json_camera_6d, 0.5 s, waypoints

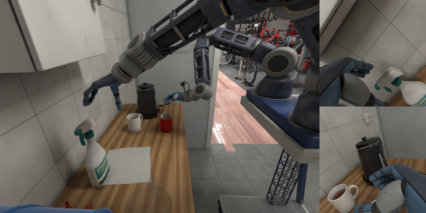R 35 -27 867, -87 49 11, -7 -34 94, 51, tips 12 8 104, 18 71 105, 3 71 105, -11 71 102. L -180 -8 508, -19 88 43, 98 20 1, 81, tips 13 10 103, 18 -89 104, 3 -90 105, -11 -89 102. Camera 531, -5 -91 -42
{"right": {"position": [0.035, -0.027, 0.867], "rotation": [-0.494, -0.804, -0.330, -0.070, -0.341, 0.937], "gripper": 0.051, "thumb": [0.012, 0.008, 0.104], "index": [0.018, 0.071, 0.105], "middle": [0.003, 0.071, 0.105], "ring": [-0.011, 0.071, 0.102]}, "left": {"position": [-0.180, -0.008, 0.508], "rotation": [0.081, -0.420, 0.904, 0.979, 0.204, 0.007], "gripper": 0.081, "thumb": [0.013, 0.010, 0.103], "index": [0.018, -0.089, 0.104], "middle": [0.003, -0.090, 0.105], "ring": [-0.011, -0.089, 0.102]}}

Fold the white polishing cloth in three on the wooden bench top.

{"right": {"position": [-0.014, 0.025, 0.790], "rotation": [-0.596, -0.627, -0.501, -0.275, -0.427, 0.861], "gripper": 0.059, "thumb": [0.013, 0.004, 0.104], "index": [0.018, 0.075, 0.105], "middle": [0.003, 0.076, 0.105], "ring": [-0.011, 0.076, 0.102]}, "left": {"position": [-0.234, 0.015, 0.523], "rotation": [0.080, -0.418, 0.905, 0.978, 0.210, 0.011], "gripper": 0.072, "thumb": [0.013, 0.001, 0.106], "index": [0.018, -0.082, 0.106], "middle": [0.003, -0.084, 0.105], "ring": [-0.010, -0.080, 0.102]}}
